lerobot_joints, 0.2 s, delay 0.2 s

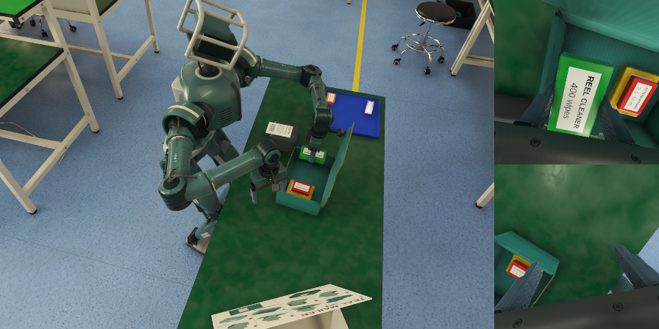R joints 106 65 -90 117 -82 96 -88, 406 -277 211, 9 0 -100, -64 -77 -6, 100. L joints 83 22 -81 91 84 -97 75, 473 60 120, 0 1 -100, 12 -99 -1, 57. Torso joints 331. Base. Camera 623 -988 1215, -26 60 -76, 91 42 3
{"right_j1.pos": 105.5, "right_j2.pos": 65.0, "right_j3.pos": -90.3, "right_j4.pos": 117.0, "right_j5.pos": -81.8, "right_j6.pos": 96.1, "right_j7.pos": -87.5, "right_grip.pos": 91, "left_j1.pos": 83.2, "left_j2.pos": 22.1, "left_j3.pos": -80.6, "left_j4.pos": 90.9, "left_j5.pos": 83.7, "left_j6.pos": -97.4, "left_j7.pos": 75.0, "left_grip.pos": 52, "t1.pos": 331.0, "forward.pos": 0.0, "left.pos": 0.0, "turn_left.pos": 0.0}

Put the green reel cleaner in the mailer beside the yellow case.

{"right_j1.pos": 105.5, "right_j2.pos": 65.0, "right_j3.pos": -90.3, "right_j4.pos": 117.0, "right_j5.pos": -81.7, "right_j6.pos": 96.1, "right_j7.pos": -87.5, "right_grip.pos": 91, "left_j1.pos": 83.1, "left_j2.pos": 17.1, "left_j3.pos": -80.8, "left_j4.pos": 87.7, "left_j5.pos": 82.9, "left_j6.pos": -96.9, "left_j7.pos": 73.3, "left_grip.pos": 48, "t1.pos": 331.1, "forward.pos": 0.0, "left.pos": -0.1, "turn_left.pos": 0.0}
